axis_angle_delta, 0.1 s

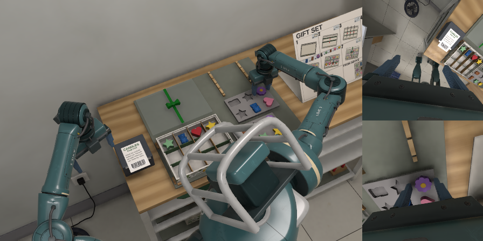R 412 -577 900, 0 0 -100, -34 -94 0, 56. L 477 158 1189, 0 0 -100, 0 -100 0, 110. Base. Camera -156 323 2147, 46 -36 -81, -69 -72 -7

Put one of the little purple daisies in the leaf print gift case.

right position: 0.0 0.0 -0.3; rotation: 0.08 -0.99 -0.09 0.1; gripper: 3.4
left position: 0.0 0.0 0.0
